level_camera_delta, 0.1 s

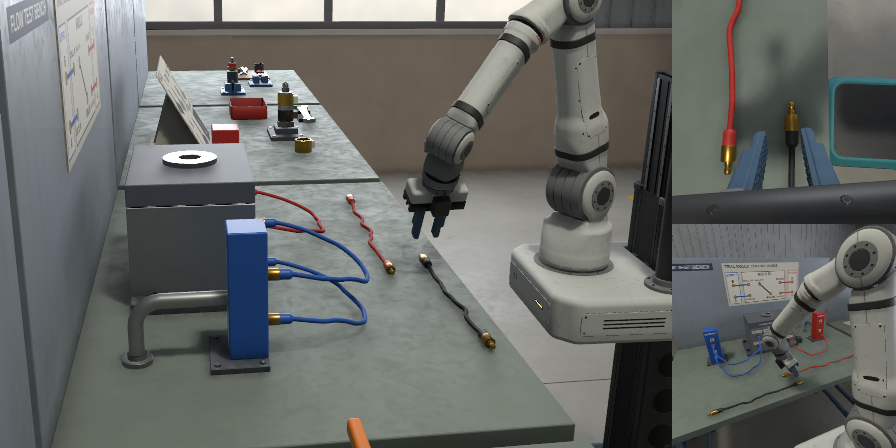R 185 550 1645, -11 90 41, 97 1 25, 30. Camera 630, 0 31 95, 100 -1 0

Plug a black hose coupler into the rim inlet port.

R509501497500505499500
